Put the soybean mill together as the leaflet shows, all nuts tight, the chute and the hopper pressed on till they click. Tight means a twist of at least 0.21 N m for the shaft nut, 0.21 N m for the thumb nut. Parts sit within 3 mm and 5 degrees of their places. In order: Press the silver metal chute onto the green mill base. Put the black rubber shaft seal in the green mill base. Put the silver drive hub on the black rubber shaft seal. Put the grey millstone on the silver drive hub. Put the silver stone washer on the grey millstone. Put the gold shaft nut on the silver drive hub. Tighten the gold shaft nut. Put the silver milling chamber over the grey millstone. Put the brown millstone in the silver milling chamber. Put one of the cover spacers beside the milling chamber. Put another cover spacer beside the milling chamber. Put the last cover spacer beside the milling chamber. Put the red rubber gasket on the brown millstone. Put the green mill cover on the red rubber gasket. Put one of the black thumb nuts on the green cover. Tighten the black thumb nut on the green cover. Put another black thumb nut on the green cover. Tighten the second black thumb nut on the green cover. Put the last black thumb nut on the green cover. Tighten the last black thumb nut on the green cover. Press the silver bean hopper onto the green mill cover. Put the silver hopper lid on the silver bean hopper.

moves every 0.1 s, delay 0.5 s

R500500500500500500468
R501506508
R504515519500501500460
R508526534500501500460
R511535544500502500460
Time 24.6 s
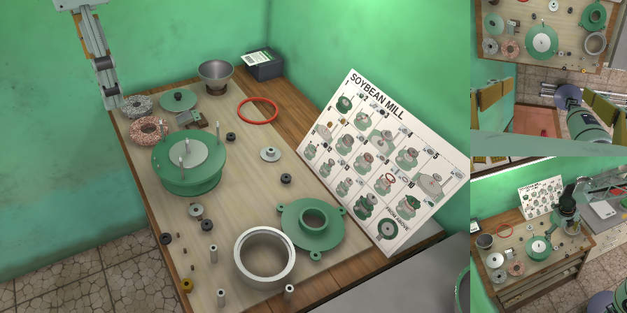C546 R437600400500600500544500410176e397454307

R512540549501502499460
R512543549502502499460
R512542548502502499460
R513542550503502499460
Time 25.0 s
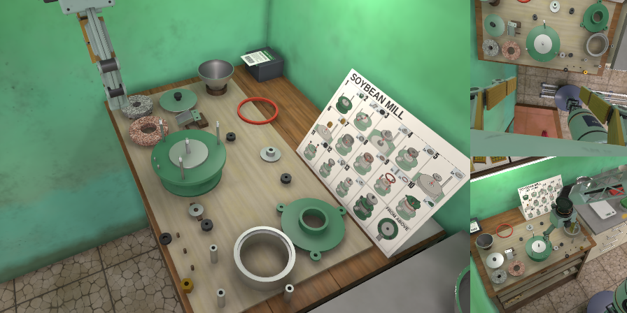C546 R438604405500600500543500410157e399456311

R513544552503502498471
R512544550
R511544550503501498500
R512543549503502499500
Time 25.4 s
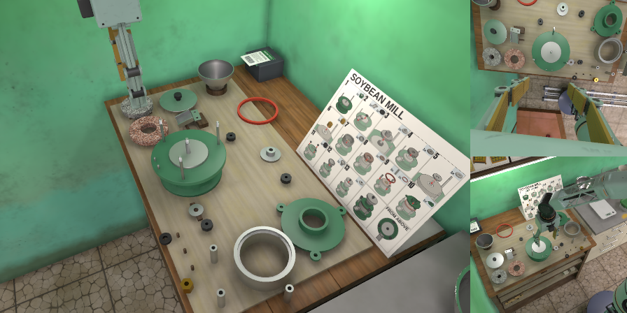C546 R443620425500600498541499409100e406467333

R512543548504502499500
R513545546504502498500
R511547545
R509547543504501498500
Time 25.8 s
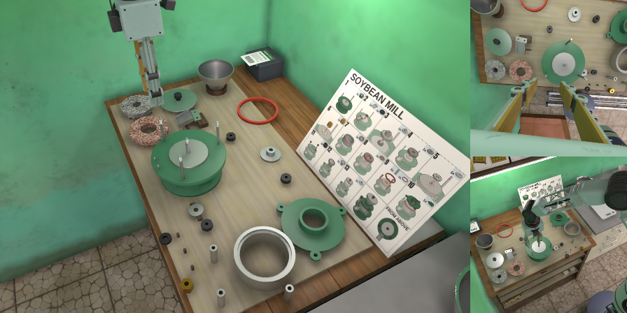C546 R448639446500600498538498408063e413483355

R509546541504502498500
R510544538
R509538533503501499500
R508532528503501499500
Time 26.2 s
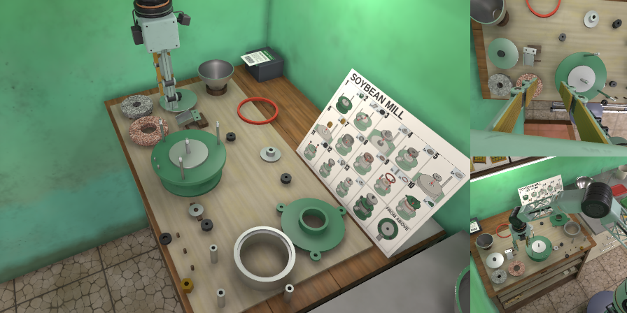C546 R453657466501600498536498407063e418503374

R505522520
R504514514
R502507507
R501502503
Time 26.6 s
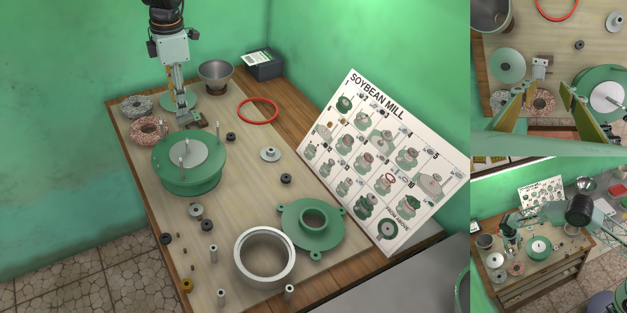C546 R456676482501600498534498406063e422524389

hold
hold
R500501500
R500508502
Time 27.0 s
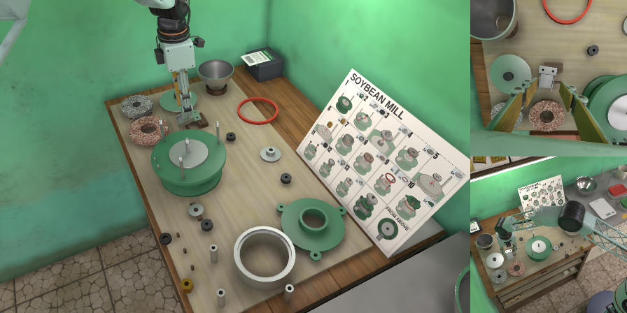C546 R458684490502600499533499406063e424537396

R499516504
R499521504
R499518502
R499512500
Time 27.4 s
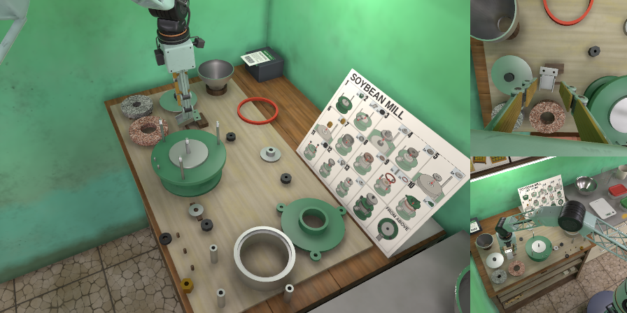C546 R458685490502600501533500406063e424536396

R499509499
R500505500501500500500
hold
hold
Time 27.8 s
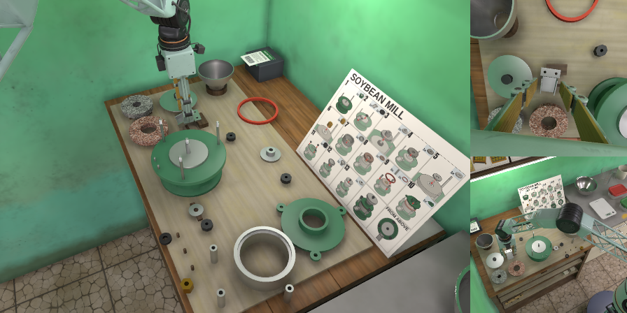C546 R458691492502600500533500406063e424541398

R500499500500500500468
hold
R500500500
hold
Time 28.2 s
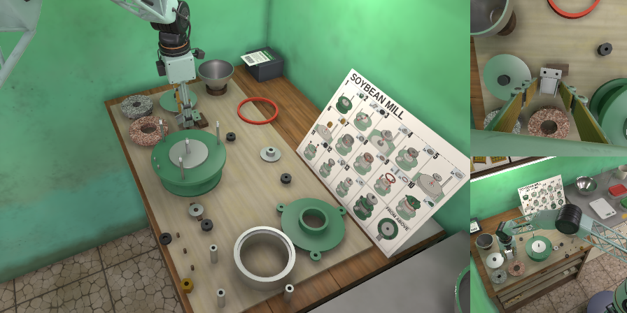C546 R458695491502600501533500406063e424543399

hold
hold
hold
hold
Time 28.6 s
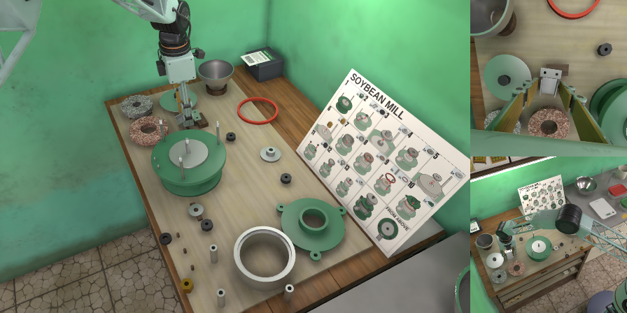C546 R458694491502600501533500406053e425543398

R499486497
R498472492
R495458482500499500500
R492456473
R491455467499499501500
R491455466498498501500
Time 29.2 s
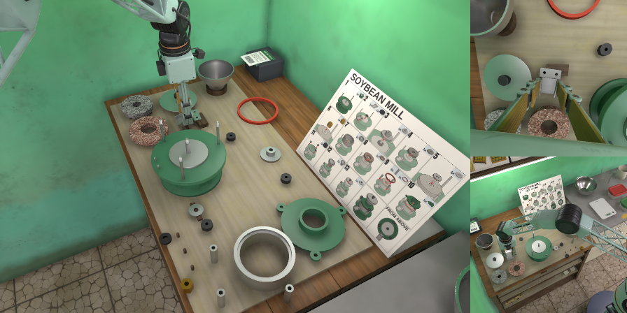C546 R458694491502600501533500406045e425543398

R491458465
R491459463496498501500
R491459462497498501500
R490460462497498502500
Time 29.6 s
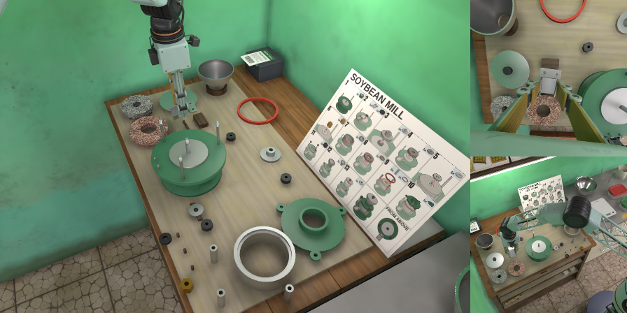C546 R456678483503600504534502406045e422527391

R489469457497498502500
R488481453497498502500
R486494449497498501500
R485504448497497501500
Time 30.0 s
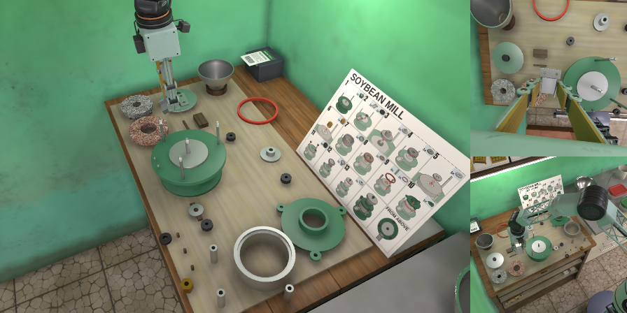C546 R452660468503600504537502407045e418507378

R485514448497497501500
R487521451
R488531458497498502500
R489538467
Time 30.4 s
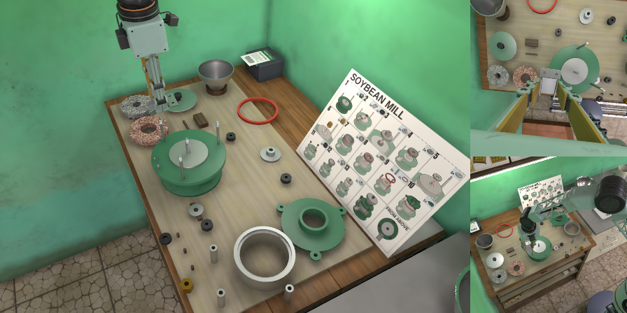C546 R447649450502600503540503408045e415490363

R492539477498499501500
R495533484
R498523491
R500515497
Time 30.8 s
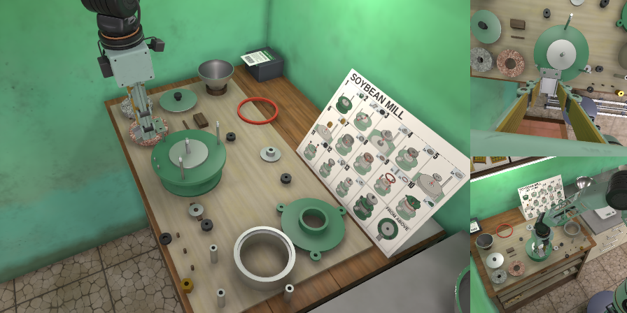C546 R441655429501600502543502410045e413482354

R500506499
hold
hold
hold
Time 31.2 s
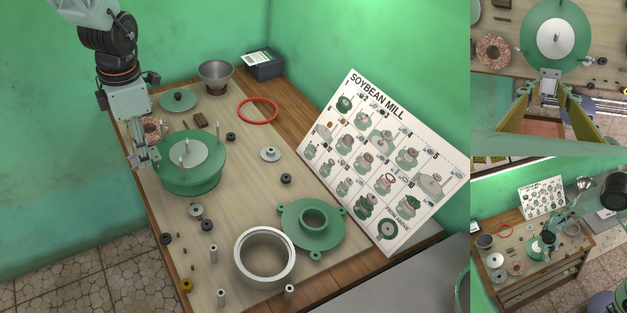C546 R438671419500600500544500410045e415486358

R500501501
R501503502
R501505502
R500505501
R500505501
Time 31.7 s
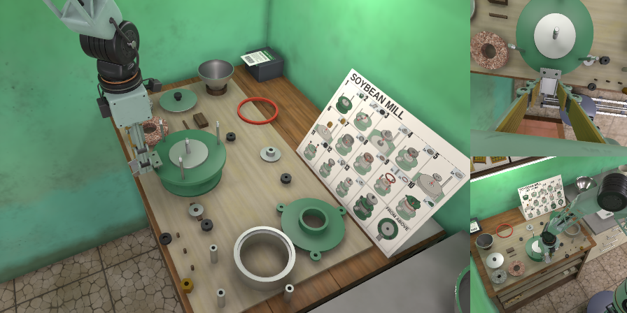C546 R438673419500600500544500410045e416488361

R500505500
R500506500
R500506500
R500505500
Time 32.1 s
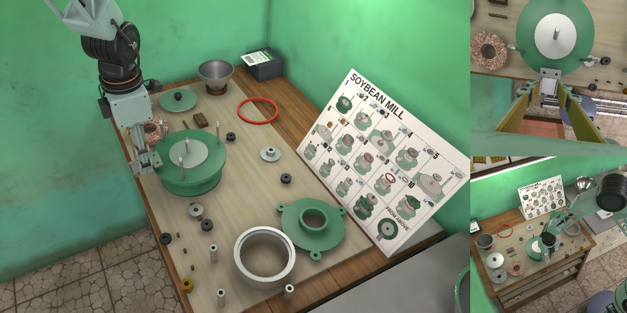C546 R438674419500600500544500410045e416489362

R500505500
R500505500
R500505501
R500500501
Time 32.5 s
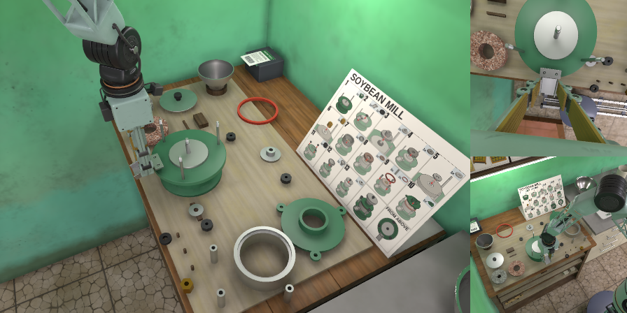C546 R438677420500600500544500410045e417491363

hold
hold
hold
hold
